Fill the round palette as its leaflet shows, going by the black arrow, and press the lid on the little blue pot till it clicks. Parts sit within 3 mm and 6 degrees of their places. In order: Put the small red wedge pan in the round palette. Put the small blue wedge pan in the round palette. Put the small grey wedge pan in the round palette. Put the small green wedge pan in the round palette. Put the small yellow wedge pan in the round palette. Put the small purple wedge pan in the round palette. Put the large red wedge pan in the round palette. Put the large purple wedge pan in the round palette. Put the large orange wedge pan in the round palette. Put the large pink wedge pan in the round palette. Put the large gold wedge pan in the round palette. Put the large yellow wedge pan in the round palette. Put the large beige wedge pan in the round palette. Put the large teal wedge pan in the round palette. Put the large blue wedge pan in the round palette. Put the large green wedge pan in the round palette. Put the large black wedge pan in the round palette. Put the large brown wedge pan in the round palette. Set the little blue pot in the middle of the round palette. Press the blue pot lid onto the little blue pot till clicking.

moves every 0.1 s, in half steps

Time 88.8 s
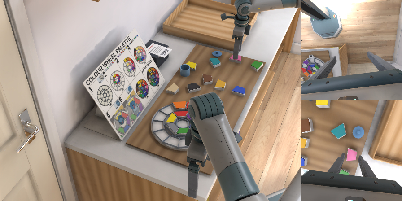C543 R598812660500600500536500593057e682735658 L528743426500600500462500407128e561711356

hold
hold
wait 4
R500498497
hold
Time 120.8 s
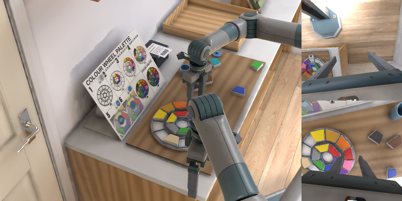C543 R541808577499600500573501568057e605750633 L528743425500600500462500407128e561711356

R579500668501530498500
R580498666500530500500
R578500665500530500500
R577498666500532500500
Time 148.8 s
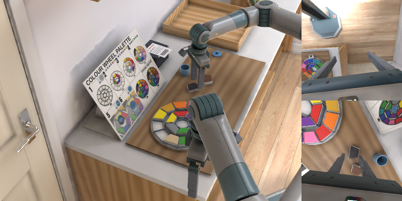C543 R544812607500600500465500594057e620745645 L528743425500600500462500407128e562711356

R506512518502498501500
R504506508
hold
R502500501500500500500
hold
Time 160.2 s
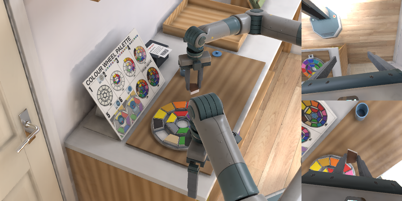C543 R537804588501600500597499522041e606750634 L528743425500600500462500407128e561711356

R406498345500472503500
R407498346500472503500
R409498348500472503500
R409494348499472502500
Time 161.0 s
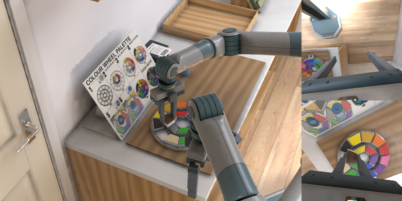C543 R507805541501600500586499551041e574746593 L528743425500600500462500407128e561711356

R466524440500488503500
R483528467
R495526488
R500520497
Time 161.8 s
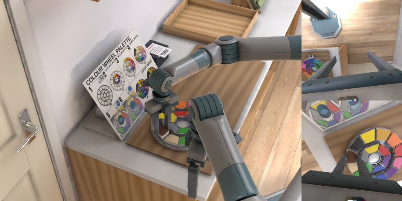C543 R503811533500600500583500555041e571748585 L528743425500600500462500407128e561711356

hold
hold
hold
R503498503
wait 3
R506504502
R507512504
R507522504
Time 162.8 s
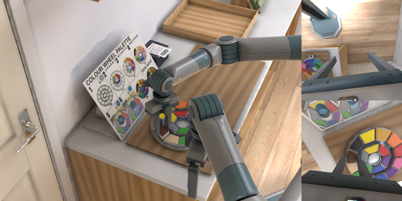C543 R503812534500600500583500555041e571749585 L528743425500600500462500407128e561711356

R506524502
R506520500
hold
hold
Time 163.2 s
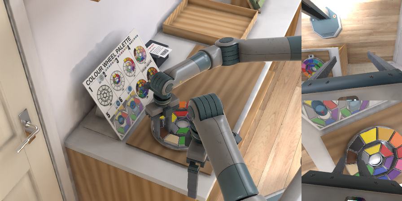C543 R503815534500600500583500555041e571751585 L528743425500600500462500407128e561711356

hold
R504500501500500500514
R504500501500500500506
hold
hold
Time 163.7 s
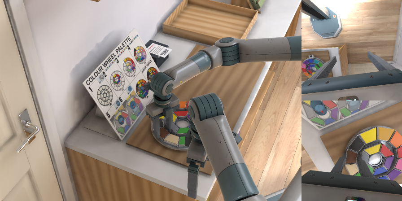C543 R504815534500600500583500555047e572751585 L528743425500600500462500407128e561711356

R502488501
R502474501
R503458503
R505446504
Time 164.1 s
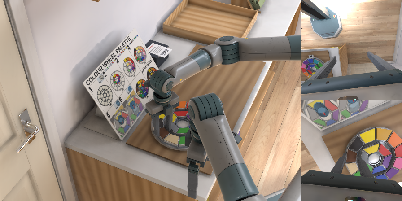C543 R503811534500600500583500555047e571749586 L528743425500600500462500407128e561711356

R509444521
R517448545
R526460582500500500515
R537474617
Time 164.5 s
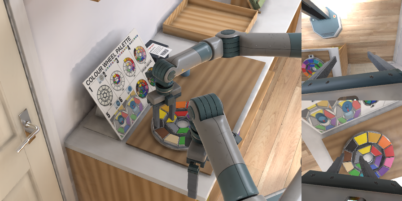C543 R505804539500600501583500555061e573745591 L528743425500600500462500407128e561711356

R541486647
R546494666
R549498672498502499500
R552498674
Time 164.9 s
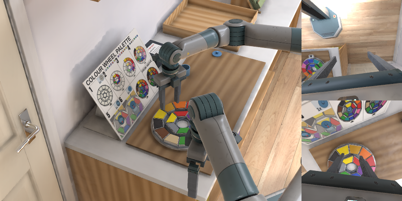C543 R511803563499600500583500555062e582745610 L528743425500600500462500407128e561711356

R554496676
R554494678
R554494678
R554498676
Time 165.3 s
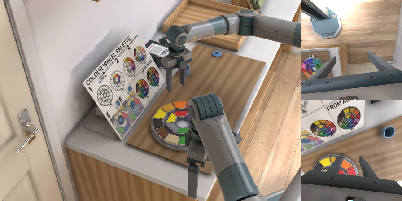C543 R520803594500600500584501554062e596745627 L528743425500600500462500407128e562711356

R553500673
R553502673
R550502667
R546504656
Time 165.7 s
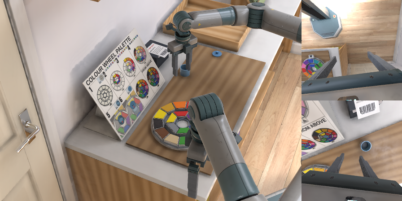C543 R527803617500600499584500554062e610743639 L528743425500600500462500407128e562711356

R539510627
R531518591
R519522555
R511520527
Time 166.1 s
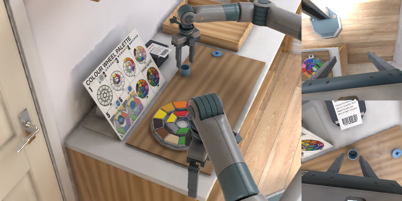C543 R532806635500600499584500554062e617743643 L528743425500600500462500407128e562711356

R505514512
hold
hold
hold
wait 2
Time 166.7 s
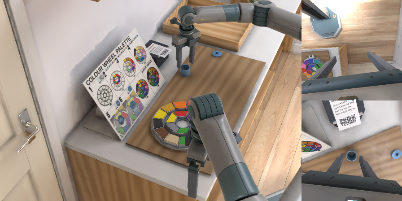C543 R532807636500600500584500554062e617744644 L528743425500600500462500407128e562711356

hold
R501500498
hold
hold
R501498498
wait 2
R503512500
R503528500
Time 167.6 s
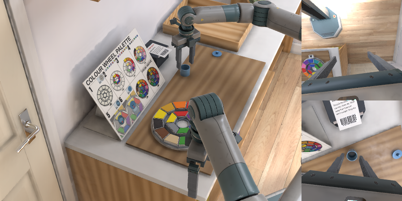C543 R532808635500600500584500554062e617744643 L528743425500600500462500407128e562711356

R503538500
R503534500
R502524501
R502514501500500500476
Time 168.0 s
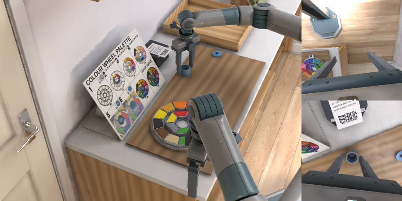C543 R532813635500600500584500554062e617747643 L528743425500600500462500407128e562711356

hold
hold
R503500500
R503498500
R503486500
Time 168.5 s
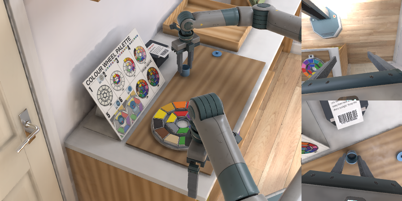C543 R532814635500600500584500554047e617747643 L528743425500600500462500407128e562711356

R503470497
R502450488
R502440470
R499444436
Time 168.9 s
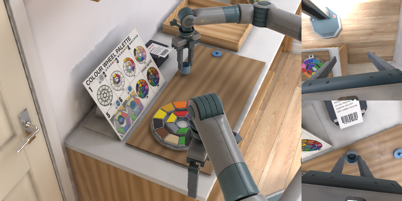C543 R532807633500600500584500554047e617745643 L528743425500600500462500407128e562711356

R493454403
R490472366500500500500
R488484341
R486494327
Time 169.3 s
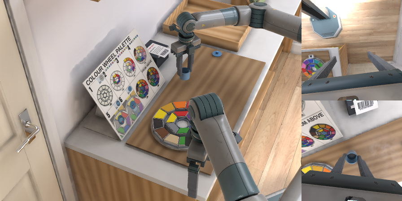C543 R530803616500600500584500554047e612744640 L528743425500600500462500407128e562711356

R486498321
R486500321
R487500319
R487500319
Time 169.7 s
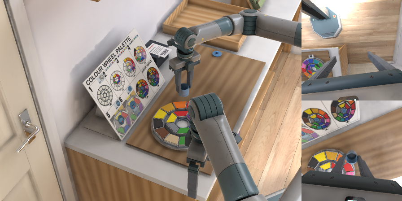C543 R527803584500600500584500554047e601747631 L528743425500600500462500407128e561711356

R487498319
R488498325
R487496338
R492496370
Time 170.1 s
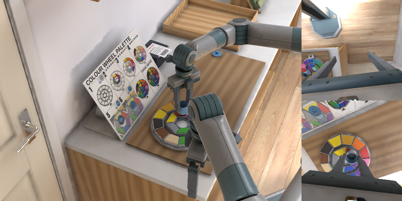C543 R525803557500600500584500554047e588748616 L528743425500600500462500407128e561711356

R494498404
R498500443
R502504470
R502512488
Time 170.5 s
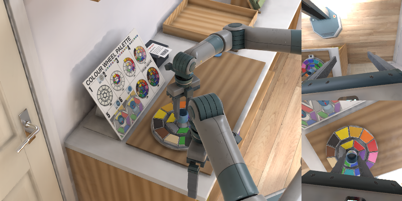C543 R524804548500600500584500554047e582749609 L528743425500600500462500407128e561711356

R503520497
R503520500
R503516500
hold
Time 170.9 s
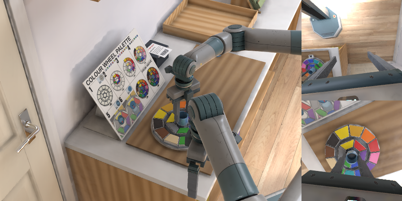C543 R524807548500600500584500554047e583751608 L528743425500600500462500407128e561711356

R503504500
hold
hold
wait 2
R503502503
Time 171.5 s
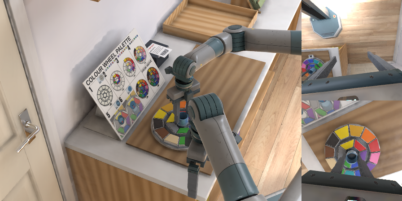C543 R524807547500600500584500554047e583751608 L528743425500600500462500407128e561711356

R506506502
R506510502
R504512501
R504512501
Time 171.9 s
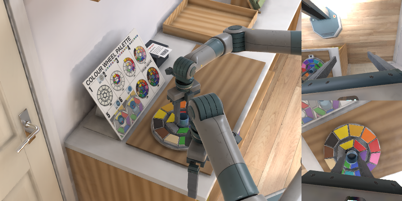C543 R525809548500600500584500554047e583752609 L528743425500600500462500407128e561711356

R504512501
R503512503
R502512501
hold
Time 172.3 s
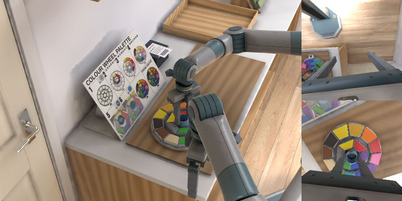C543 R525811548500600500584500554047e584753609 L528743425500600500462500407128e561711356

R502498501
hold
hold
hold
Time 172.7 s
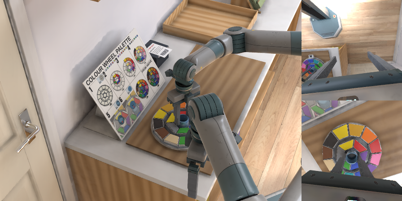C543 R525811548500600500584500554047e584753608 L528743425500600500462500407128e561711356

hold
hold
R503498500500500500514
R503498500500500500510
hold
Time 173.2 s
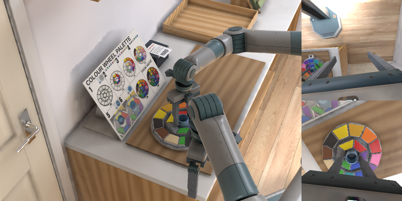C543 R525811548500600500584500554057e584753608 L528743425500600500462500407128e561711356

R503488500
R503474503
R503462503
R505458507
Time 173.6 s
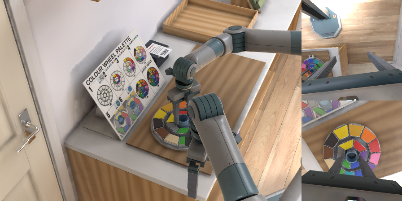C543 R525808548500600500584500554057e583752609 L528743425500600500462500407128e561711356

R512464523
R521474546500500500472e521466544
R536484582e542462572
R550492615
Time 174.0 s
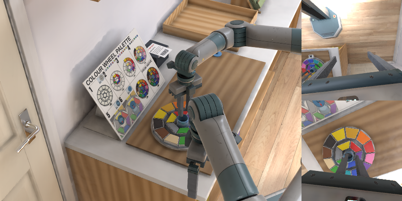C543 R527804553500600500584500554029e586747614 L528743425500600500462500407128e561711356

R562496641
R568498656
R571498664
R573500665
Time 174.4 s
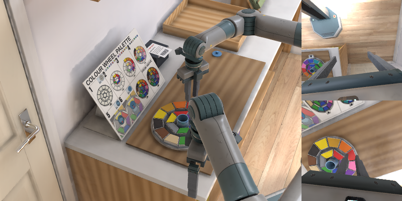C543 R535804573500600500584500554029e601745631 L528743425500600500462500407128e561711356

R573498668
R573496671
R573496671
R572498670
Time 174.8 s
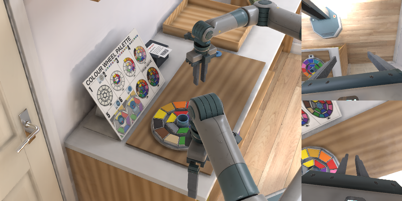C543 R547803603500600500584500554029e621744645 L528743425500600500462500407128e562711356

R572502670
R572502670
R572502670e610478540
R572500670
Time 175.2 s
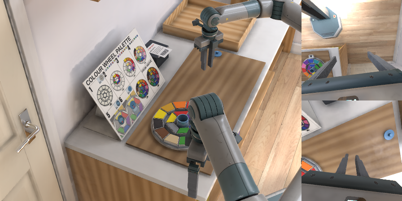C543 R558804629500600499584500554029e640741654 L528743425500600500462500407128e561711356

R572502670
R570506671
R566516660
R561528645
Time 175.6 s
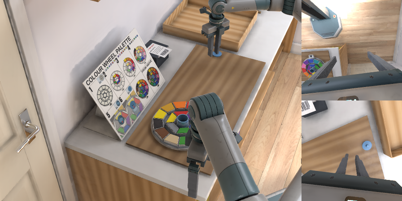C543 R569805655500600499584500554029e654739657 L528743425500600500462500407128e561711356

R551536616
R537538583
R523530551
R512522526
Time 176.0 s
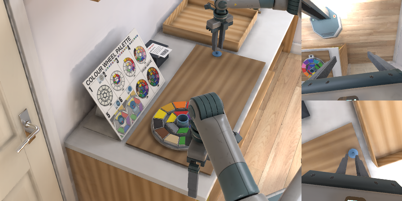C543 R575811671500600499584500554029e659740658 L528743426500600500462500407128e561711356

R507514511
hold
hold
hold
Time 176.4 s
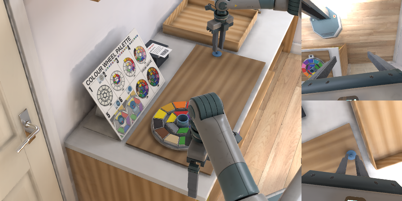C543 R576813672500600500584500554029e660740658 L528743426500600500462500407128e561711356

R501498498
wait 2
R500506497
R498520496
R498530496
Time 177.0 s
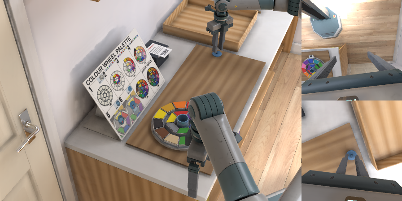C543 R576814672500600500584500554029e659740658 L528743426500600500462500407128e561711356

R500530497
R501522498
R503512500500500500479
hold
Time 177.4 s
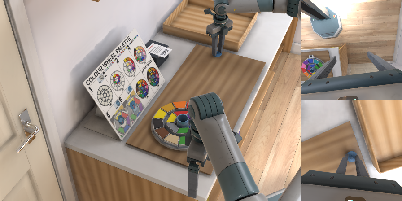C543 R575818672500600500584500554029e659742658 L528743426500600500462500407128e561711356

hold
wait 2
R500490500502500501495
R500474500
R496454492
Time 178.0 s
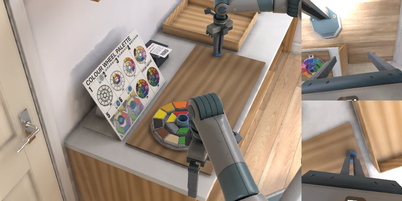C543 R575817672500600500584500554013e659742658 L528743426500600500462500407128e561711356

R492438478
R480430446e483474501
R465424414498500499500
R451426378
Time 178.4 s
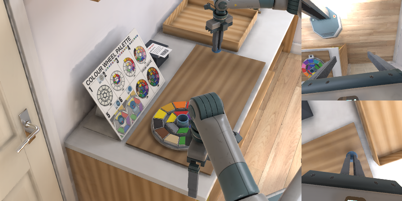C543 R573807666500600501584500554013e658738658 L528743426500600500462500407128e561711356

R442434352
R436448334
R434464324
R433480321
